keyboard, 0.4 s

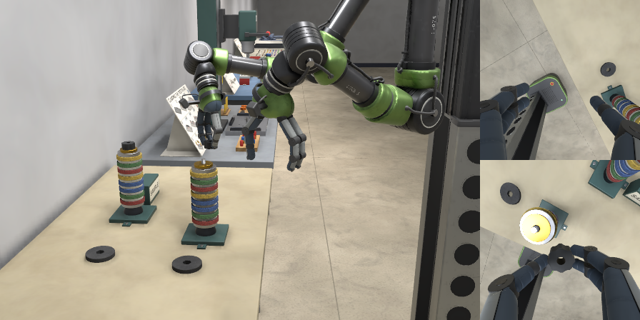R -86 364 1382, 0 100 0, -46 0 89, 31, tips 0 -25 145, 12 24 146, -12 24 147. L 63 300 1000, 0 100 1, -79 0 62, 90, tips 0 54 145, 12 -53 146, -12 -53 147. Base. Camera 631, 0 29 96, 100 1 0

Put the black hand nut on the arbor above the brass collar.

R> a11 f2 s36 q12 x15 thumb 0 2 0 L> x1
